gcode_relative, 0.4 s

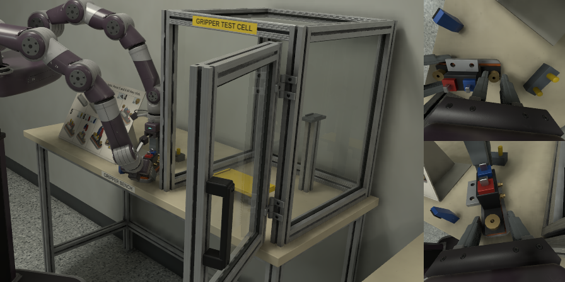R 500 1 21, 7 78 -62, 100 -9 0, 58. L 510 118 67, 0 1 -100, 25 97 1, 28. Base. Camera 965 -1600 711, -13 94 -32, 99 16 4

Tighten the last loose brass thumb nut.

T1 G91 G1 X0.0 Y0.0 Z0.0 A0.0 B0.0 C0.0 S39.6
T2 G91 G1 X0.8 Y-0.3 Z0.0 A-0.2 B-0.2 C49.4 S28.3
